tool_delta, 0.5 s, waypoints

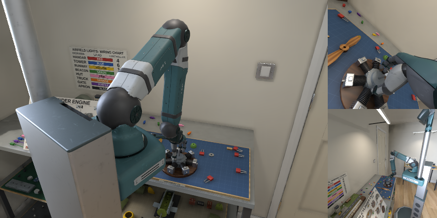R 63 716 907, 2 100 -1, 47 0 88, 57, tips 15 11 125, 24 83 125, 6 83 125. Base. Camera 794, 0 47 89, 100 1 0

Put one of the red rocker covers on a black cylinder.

R523512449499501495499t500500500i500500500m500500500 B500500500
